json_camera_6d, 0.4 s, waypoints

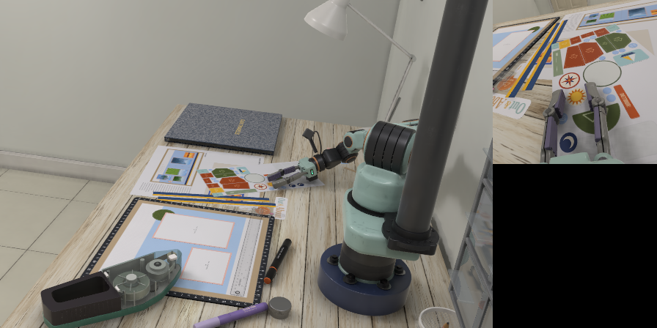R 76 41 1417, -92 36 -14, -30 -42 86, 28. Camera 637, 8 -90 -42
{"arm": {"position": [0.076, 0.041, 1.417], "rotation": [-0.249, -0.832, -0.496, -0.297, -0.422, 0.857], "gripper": 0.028}}

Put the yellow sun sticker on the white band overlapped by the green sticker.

{"arm": {"position": [0.077, 0.033, 1.414], "rotation": [-0.261, -0.831, -0.491, -0.295, -0.416, 0.861], "gripper": 0.027}}
